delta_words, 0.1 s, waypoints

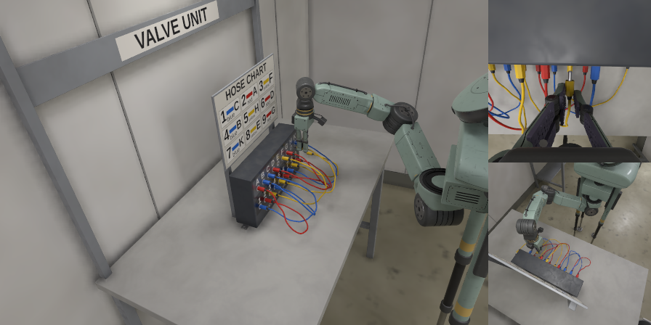R 155 755 1245, -5 100 3, 48 0 88, 13. Base. Camera 934, -6 54 84, 99 11 0

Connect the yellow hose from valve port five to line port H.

R left 2 down 7 away 1 cw 1 close 13 B500500500
